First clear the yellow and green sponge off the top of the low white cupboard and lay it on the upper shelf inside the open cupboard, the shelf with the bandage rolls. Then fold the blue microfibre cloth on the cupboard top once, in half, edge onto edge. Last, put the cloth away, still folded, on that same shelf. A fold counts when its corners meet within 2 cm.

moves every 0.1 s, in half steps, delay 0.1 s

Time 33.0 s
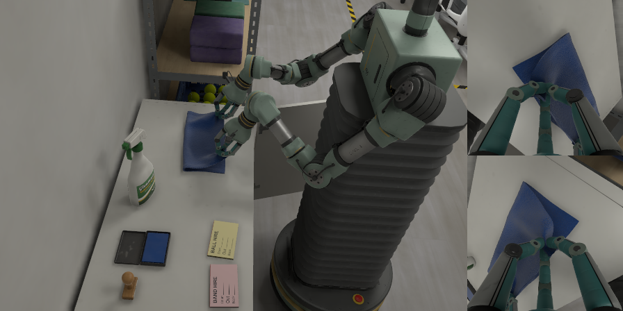C544 R506753570454589499589546503004t500491648i509505647m491504647e588727606 L507753518451587500413451499000t500506647i506499645m490494646e585734480

hold
R492496504 L496496500
R484496508 L490496500
R484496508 L488496500
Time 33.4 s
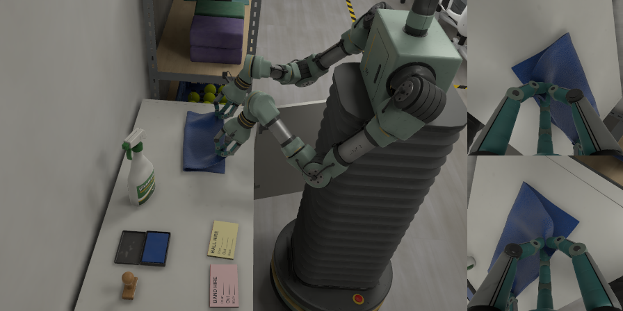C544 R505753570454589499589546503004t500491648i509505647m491504647e587727606 L506753519451587500413451499000t500506647i506499645m490494646e585734480

L494498500
hold
hold
hold
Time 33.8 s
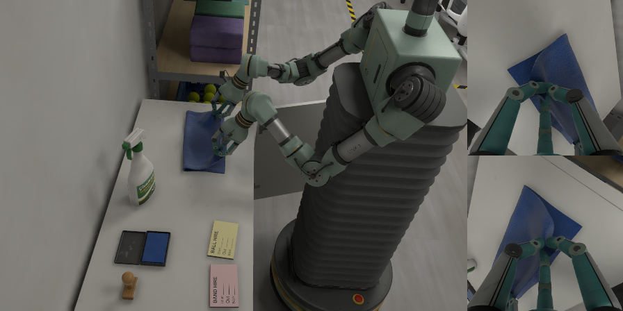C544 R503753571454589499589546503004t500491648i509505647m491504647e586726607 L504753519451587500413451499000t500506647i506499645m490494646e584733481

R502498502t500525485m527485479 L502496494t500476484i476511481e492498492
R502498506t500513491i483490487m516491487 L502496490t500488491i486505490m517510488
R502498510t500491497i504503497m495504497 L500496486t500509498i507493499m496498497
R502496512t500476499i520512500m480512500 L500498486t500525500i519486501m481489500
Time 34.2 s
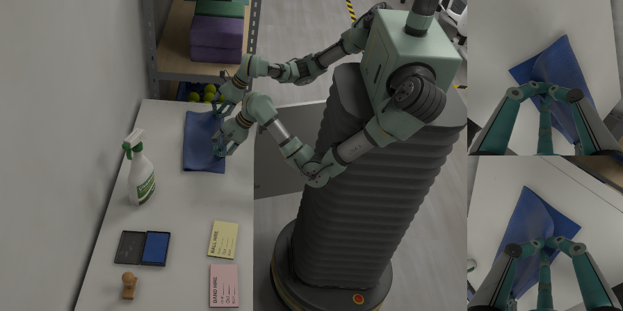C544 R503753572454589499589546503005t500491647i510505646m491504646e586726607 L505753518451587500413451499002t500507647i507499644m489494646e583733480

R504496512t500476500i522514501m477515501 L500498484t500528500i523483503m479487501
R504496510t500480501i519511502m480512502 L502498486t500521500i521487503m482489502
R504496508t500492500i508505500m491505500e504502500 L502496486i511493501m492495501
R504496510i502501500m498501500 L502496486t500502500i504498500m498499500
